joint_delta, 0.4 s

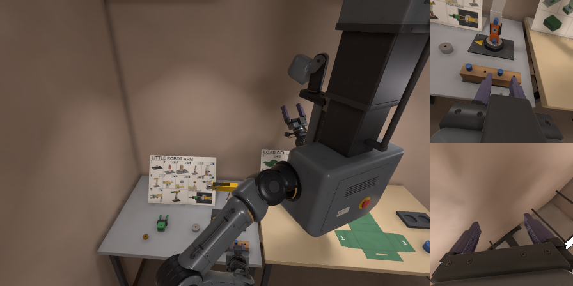R joints 0 -5 3 132 -6 5 -1, 502 -247 600, 68 0 73, 0 100 0, 94. L joints -44 67 -54 123 46 5 24, 175 236 92, 76 -42 -50, -48 -88 0, 40. Torso joints 486. Base. Camera -361 591 1017, 79 -35 -50, -40 -92 1

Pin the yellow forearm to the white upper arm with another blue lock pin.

L531482507489465477500500 B500500500
